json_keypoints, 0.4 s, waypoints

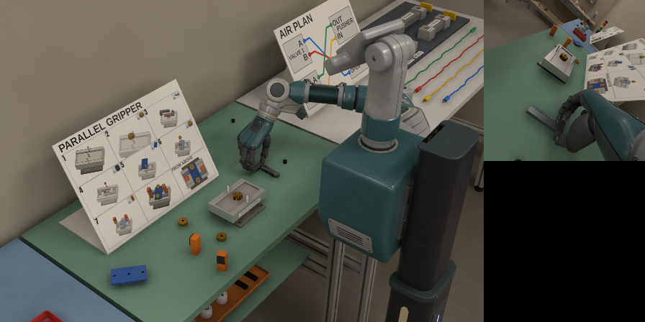R 512 -197 19, 1 1 -100, 7 100 1, 33, tips 15 21 124, 24 69 126, 6 68 126, -10 40 66, -21 39 59. Base. Camera -443 1046 1162, 51 -63 -59, -78 -63 0
{"arm": {"points": [511.1, -197.9, 139.2, 510.6, -223.5, 19.0, 514.0, -170.8, 19.4], "thumb": [15.0, 20.6, 124.3], "index": [23.7, 68.6, 125.9], "middle": [6.1, 68.3, 125.6], "ring": [-10.1, 40.3, 65.7], "little": [-21.5, 39.2, 59.4]}, "base": [0.0, 0.0, 0.000]}

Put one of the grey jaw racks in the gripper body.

{"arm": {"points": [511.0, -198.1, 139.1, 511.1, -214.9, 18.9, 513.4, -179.8, 19.2], "thumb": [16.2, 43.3, 119.0], "index": [22.6, 57.4, 123.1], "middle": [6.2, 58.0, 121.7], "ring": [-10.1, 40.3, 60.9], "little": [-20.4, 40.3, 54.6]}, "base": [-0.6, -0.4, 0.000]}
